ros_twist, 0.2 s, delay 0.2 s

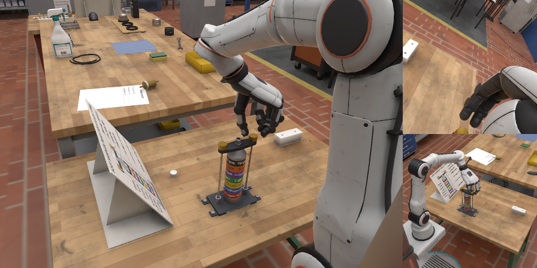R 531 -114 267, -1 0 -100, -15 -99 0, 32, tips 21 40 177, 34 93 178, 9 93 178, -14 57 94, -30 56 84. Base. Camera -100 295 725, 78 -30 -55, -34 -94 3

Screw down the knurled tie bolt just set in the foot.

twist: {linear: {x: -0.002, y: 0.004, z: 0.003}, angular: {x: -0.02, y: -0.01, z: 0.72}}
gripper: {position: 0.032}
thumb: {thumb_x: 0.000, thumb_y: 0.000, thumb_z: 0.000}
index: {index_x: 0.000, index_y: 0.000, index_z: 0.000}
middle: {middle_x: 0.000, middle_y: 0.000, middle_z: 0.000}
ring: {ring_x: 0.000, ring_y: 0.000, ring_z: 0.000}
little: {little_x: 0.000, little_y: 0.000, little_z: 0.000}
cmd_vel: {linear: {x: 0.000, y: 0.000}, angular: {z: 0.00}}
